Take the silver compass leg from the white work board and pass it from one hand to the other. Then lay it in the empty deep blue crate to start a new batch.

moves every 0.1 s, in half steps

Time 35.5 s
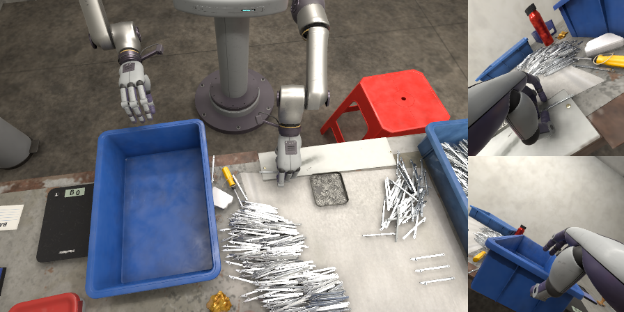C564 R434657361520573435510433427079t517503637i527599638m506599638r484600634 L534699329497599487492512599002t517467612i525431614m506464599r489469588

hold
L500506503
L499490504t500503500i500497500
L497474506501500499500t501509503i501492500
L496464510504500499500t500504501i500498500
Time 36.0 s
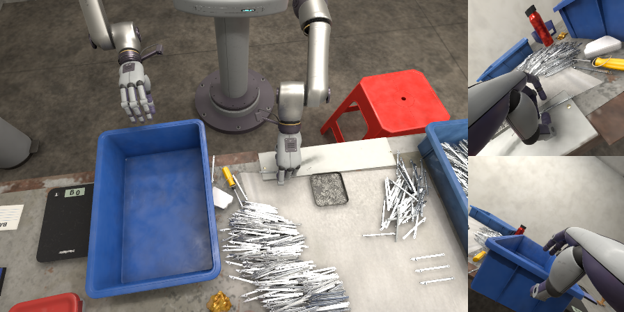C564 R434658361520573435510433427079t517503637i527599638m505599638r484600634 L534696330497599489492511599010t518472614i525426614m505464599r489469588

L493466518507500499500t500505501i501495500
L493474524511500497500t500508503i501491501
L492484523511500497500t499514510i501485512
L490490521511500497500t500514517i501484523
L493498516508500497500t499514518i500487520
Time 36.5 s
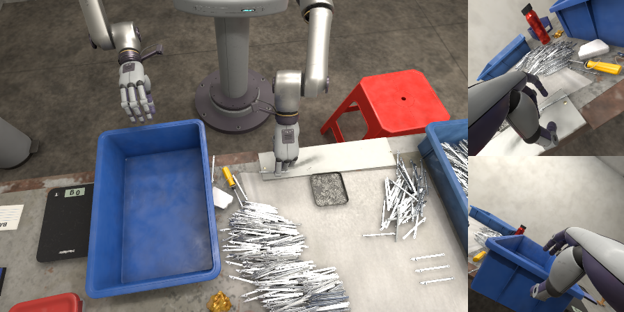C564 R434658361520573435510433427079t517503637i527599638m505599638r484600634 L532691336500600498492502600035t517488629i526408633m506464599r489469588

L496506510506500500500t498508511
L499510504503500500500t501503505i500497503
L501514501t501501501
L500514500t501502501
L500514500
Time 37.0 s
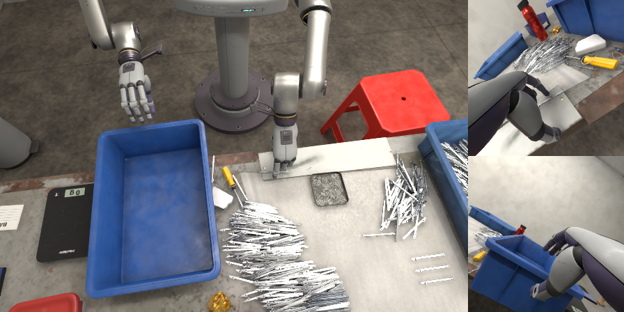C564 R434658361520573435510433427079t517503637i527599638m506599638r484600634 L532694337500600500492500600044t517494637i527403639m505464599r489469588

L500510500t499501500
L501512501
Lt500496500i500503500m500501497r500501497
Lt500495500m500502495r500502495
Lt500495500i500503500m500502495r500502495
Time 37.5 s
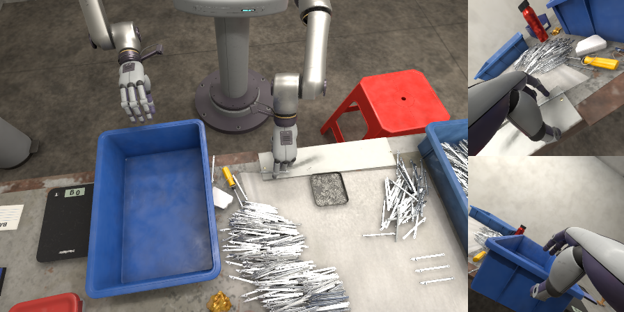C564 R434658361520573435510433427079t517503637i527599638m505599638r484600634 L532694337500600499492501600042t517494637i526405638m506465595r489471585

Lm500502495r500501495
Lt500497500i500501500m500501496
L501504504t500498500m500500498
L503500506m500499501r500499501
L503500508t499500500i500501500m500499503r500499502
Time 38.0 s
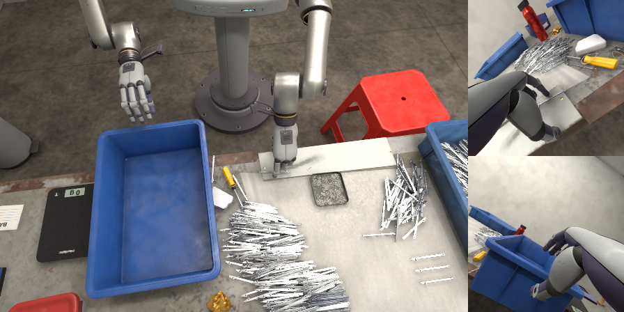C564 R434658361520573435510433427079t517503637i527599638m505599638r484600634 L532694338500600499492501600040t517493637i526405638m506466592r489471582

L503500511t500501500i500499500r500499503
L503500514m500499502
L503500517m500499502r500500502
L501500518t500502500i500499500m500498505r500499504
L500500520r500499504
